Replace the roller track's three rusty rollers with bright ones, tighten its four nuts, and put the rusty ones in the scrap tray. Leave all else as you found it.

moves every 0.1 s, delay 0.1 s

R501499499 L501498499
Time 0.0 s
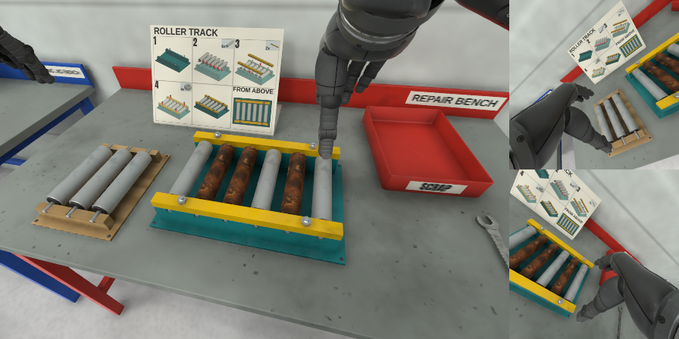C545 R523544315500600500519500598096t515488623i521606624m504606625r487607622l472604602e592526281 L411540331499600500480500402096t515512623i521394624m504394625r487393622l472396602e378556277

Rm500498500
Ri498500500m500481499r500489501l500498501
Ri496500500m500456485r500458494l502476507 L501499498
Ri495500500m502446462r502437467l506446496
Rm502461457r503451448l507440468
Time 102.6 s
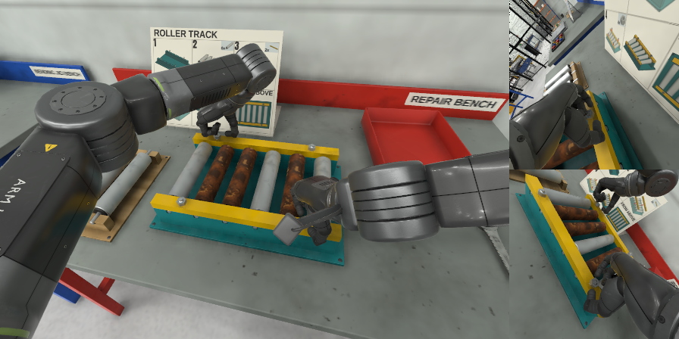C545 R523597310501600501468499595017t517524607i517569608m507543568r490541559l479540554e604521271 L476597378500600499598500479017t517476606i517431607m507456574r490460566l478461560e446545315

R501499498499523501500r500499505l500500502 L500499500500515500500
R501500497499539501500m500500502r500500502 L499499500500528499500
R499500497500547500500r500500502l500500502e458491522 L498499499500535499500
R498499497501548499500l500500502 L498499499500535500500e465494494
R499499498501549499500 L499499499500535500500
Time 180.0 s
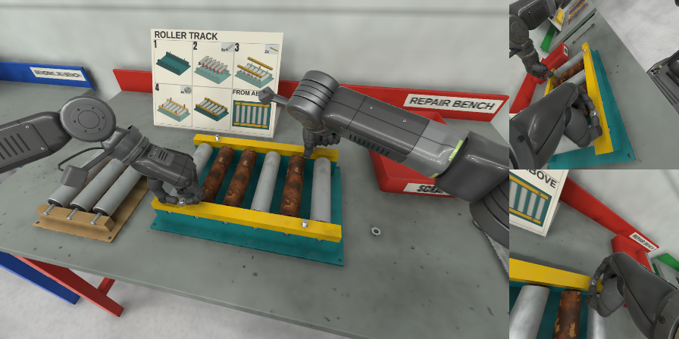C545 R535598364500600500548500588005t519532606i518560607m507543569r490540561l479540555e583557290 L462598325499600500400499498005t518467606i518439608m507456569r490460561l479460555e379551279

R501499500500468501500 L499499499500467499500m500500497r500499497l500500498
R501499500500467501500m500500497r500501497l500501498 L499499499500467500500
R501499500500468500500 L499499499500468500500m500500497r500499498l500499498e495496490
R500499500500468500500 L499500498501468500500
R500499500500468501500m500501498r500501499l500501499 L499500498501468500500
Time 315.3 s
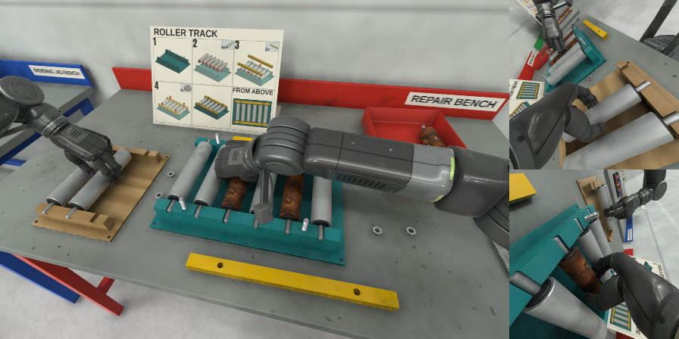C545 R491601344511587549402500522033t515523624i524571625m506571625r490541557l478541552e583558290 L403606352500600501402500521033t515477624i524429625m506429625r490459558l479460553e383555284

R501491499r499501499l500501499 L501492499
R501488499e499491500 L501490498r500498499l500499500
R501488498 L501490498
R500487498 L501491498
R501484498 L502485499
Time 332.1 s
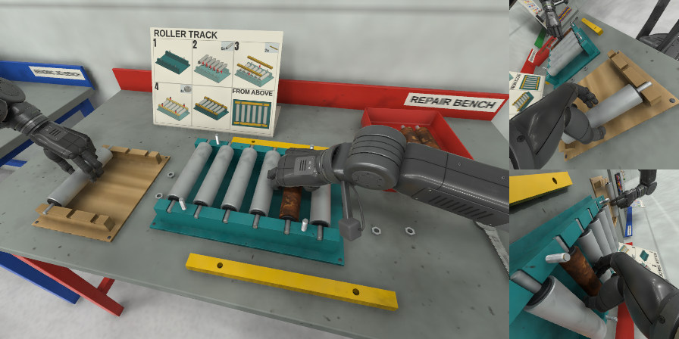C545 R521602337510586549402500521044t515517625i524577626m506575625r490540566l479539559e609564275 L388607356500600500402500521048t515485624i523422626m506422625r490460566l479461559e391556294

Rt500505500i500494500m500501500 Lt500496500i500507500m500505500
Rt500500499i500494500 Lt500501500i500507500m500505500
Rt500501500i500499500m501500500 Li500507500m500505500
Rt501513498i499494499m500494499r500500499l500500499 Li500501499m500506500
Rt502525494i499488497m500489497r500500497l500500497 Lt501494500i499506499m500503499
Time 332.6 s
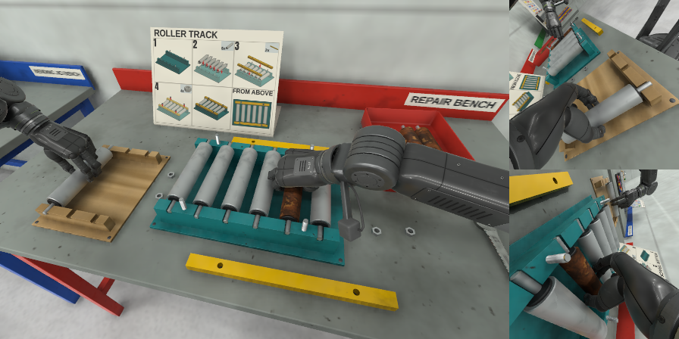C545 R521602337510587549402500521037t515520624i524572626m506572625r490540566l479539559e609564275 L388607356500600500402500521038t515482624i524430626m506429626r490460566l479461559e391556293

Rt503531489i498484495m499484494l501500497 Lt501482497i498511497m500507497r500500498l500500499
Rt503530490r500500497 Lt502471492i498517495m499513494r500500497l501500497
Rt503524494i498487497m500487496r500500497l501501498 Lt503468491i498519494m499515494
Rt503522494i499488497m500488497l500500498 Lt503468491i498520494m499516494r500500497l501499497
Rr500500497l500500498 Li497520494r500500497
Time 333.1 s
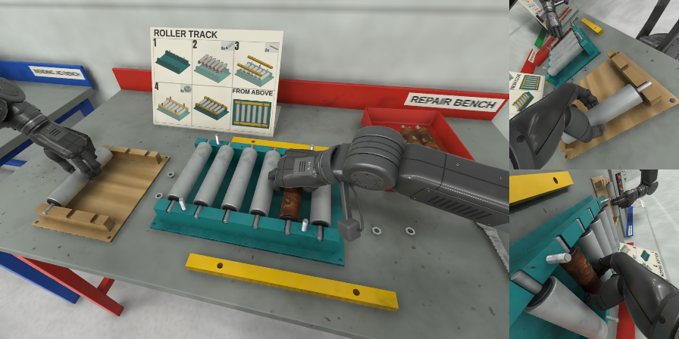C545 R521602337511587549402500521034t514523624i523571625m506571625r490540562l479540556e609564275 L388607356500600500402500521034t515480624i524432626m506432625r490460564l479461557e391556293

Rl500500498 Lr500500497l500500498
Rr500501497l500501498 Lt503468490r500500497l500500498
hold
Lr500499497l500499498
R501498499r500501499l500501498
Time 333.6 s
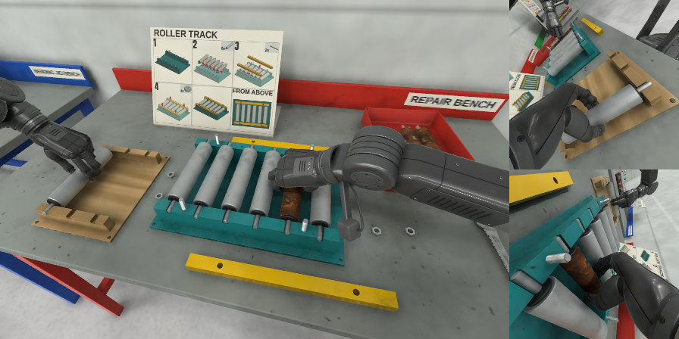C545 R521602337511587549402500521034t515523624i524571625m506571625r490541558l479540553e609564275 L388607356500600500402500521033t515480624i524432626m506432625r491460559l479460553e391556293

R501495498 L500496498
R500492498 L500493498r499499499l500499499
R500489499t502524493i498487497m500487496r499501499 L500491498
R500489498t502527492i498486496m500486495e499491502 L501490498
R501489498t502530490i498484496m499484494r499501499 L501489498r500499499
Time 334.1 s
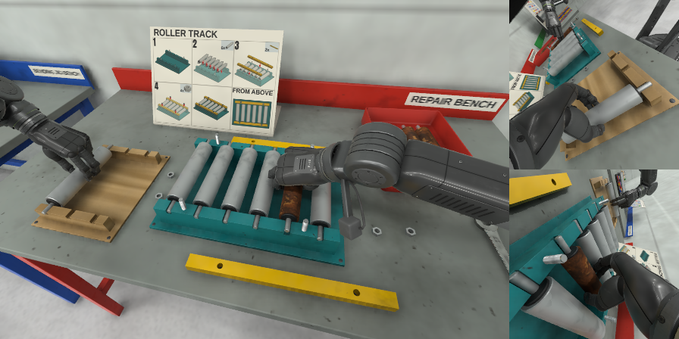C545 R521600337511587549402500521034t515523624i524571625m506571625r490542557l478541551e609563274 L388606356500600500402500521033t515480624i524432626m506431626r490458557l478458551e391556293

R501487498500501500500t502531490i498483496r500501499 L502488498
R501479499 L504479499
R500470499 L506468499
R501465498 L507463498e502483502
R503467499 L507465498
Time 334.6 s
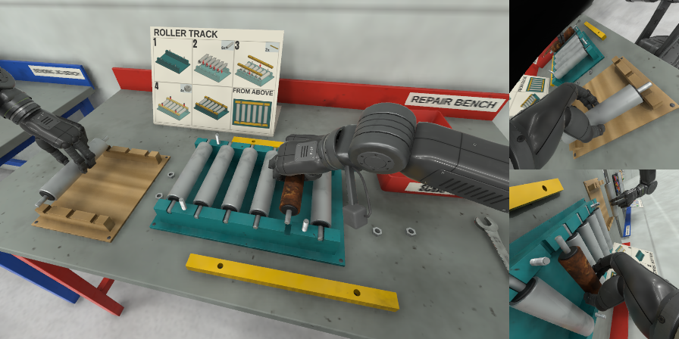C545 R521592337511587548402500522033t515522624i524570626m506571625r490543556l478541551e609558275 L389597356500600500402500521033t515480624i524432626m506432625r490458556l478458551e391553292

R513478505 L506466498
R523490511500499500500 L509468498
R531498514 L522479496
R531498514500499501500 L538491493
R531497513 L545497491e486504485
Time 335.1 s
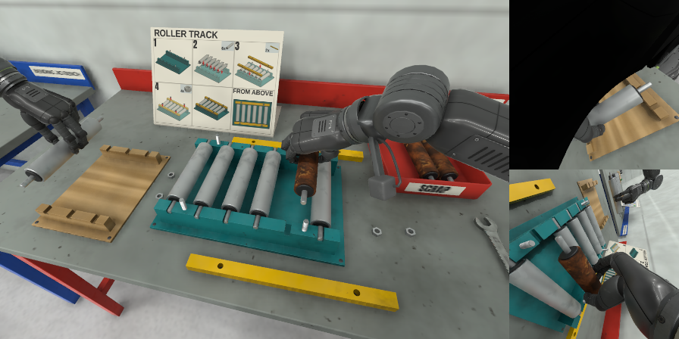C545 R529583341511587548402501521033t515522624i524570626m506571625r490543556l478541551e612554273 L394583356500600500402499521033t515480624i524432626m506432625r490458556l478458551e390547292

R530496513501499500500 L547497491
R531496513 L548497492
R531496514500499500500 L549498492
R530496514500499500500 L549498493t502468490m500515494
R529496514500499500500e503499497 L548498493e503499504
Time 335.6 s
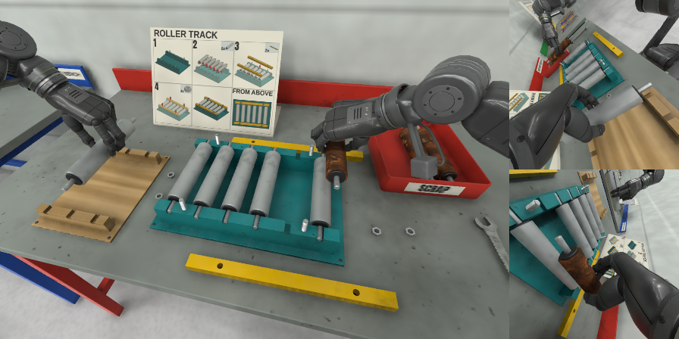C545 R545583349509587549402500519033t515522624i524570626m506570625r490543556l478541551e616556269 L418583352499600500402499521033t515480624i524432626m506432625r490458556l478458551e385549287

R529496513 L548498493
R530496512501499500500 L548498492
R529497512 L547498492
R528500512500499500500 L546498492e510498510
R527501513 L547498492
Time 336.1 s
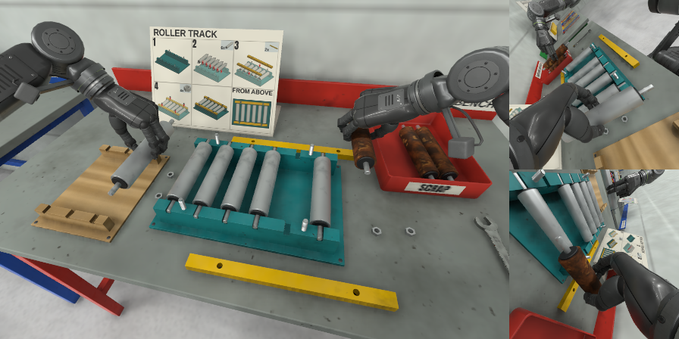C545 R560582356508587549401500517033t515522624i524570626m506570625r490543556l478541551e618557267 L442583349499600500402499521033t514480624i524433626m507432625r490458556l478458551e388549290

R526501513 L547497491
R526500513500499499500 L547497491
R525500512 L547497492e519496516
R525500513501499500500 L547498493
R526501514 L547497493
